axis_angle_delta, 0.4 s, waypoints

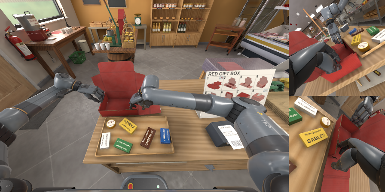R 497 25 895, 7 -23 -97, 29 94 -20, 55, tips 17 27 124, 29 109 122, 6 87 124, -15 79 121. L 548 293 909, -3 -35 -94, -2 94 -35, 6, tips 16 -34 124, 25 -59 124, 6 -55 124, -14 -59 121. Base. Head 0 46. Camera 127 -2 1382, 70 0 -72, 0 -100 0

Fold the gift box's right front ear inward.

right position: 0.1 0.2 -0.1; rotation: -0.57 0.75 0.34 0.3; gripper: 5.5; thumb: 0.0 -0.1 0.0; index: 0.0 0.0 0.0; middle: 0.0 0.0 -0.1; ring: 0.0 0.0 0.0
left position: 0.0 0.2 -1.4; rotation: 0.33 0.94 0.01 1.7; gripper: 1.3; thumb: 0.1 0.0 0.0; index: 0.0 0.1 0.1; middle: 0.0 -1.4 0.4; ring: 0.0 0.0 0.0
base: 0.0 0.0 0.1
